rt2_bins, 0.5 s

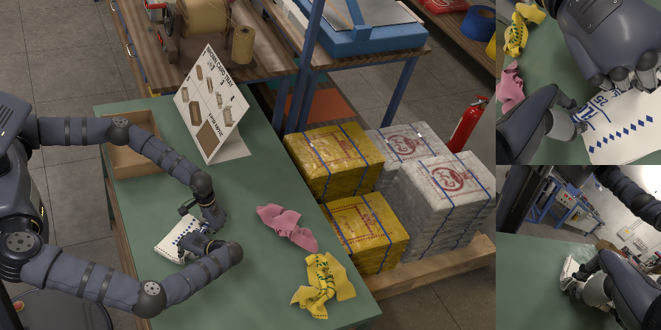R 513 -146 868, -17 32 -93, -58 73 36, 0, tips 14 34 125, 25 47 125, 7 49 126, -10 43 56, -22 42 51. L 613 -68 868, -14 33 -93, -57 74 35, 0, tips 15 -34 125, 22 -48 125, 8 -49 126, -10 -43 56, -22 -42 51. Base. Camera 226 -1037 2270, 33 62 -72, 93 -36 11

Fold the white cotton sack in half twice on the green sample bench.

0 128 128 128 128 128 128 144 127 91 136 131 158 133 130 161 134 128 127 135 128 127 134 128 128 128 129 129 128 147 126 165 136 131 99 133 132 94 134 129 129 134 129 130 134 128 128 128
